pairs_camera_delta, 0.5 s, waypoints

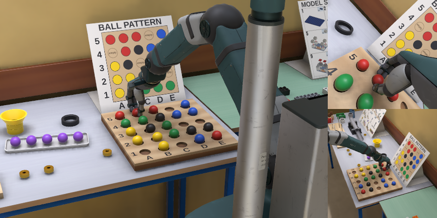R -85 4 1720, -2 89 46, -47 -42 78, 25, tips 14 27 124, 24 67 125, 6 66 126. Base. Camera 1570, 1 -90 -44

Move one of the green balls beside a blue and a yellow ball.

position x=+6 y=-15 z=-20 rotation rx=-0.2 ry=+0.7 rz=+0.5 grip=+16 thumb thumb_x=+1 thumb_y=-8 thumb_z=+0 index index_x=+0 index_y=+7 index_z=+0 middle middle_x=+0 middle_y=+10 middle_z=-1 | base forward=+0 left=+0 turn_left=+0.0
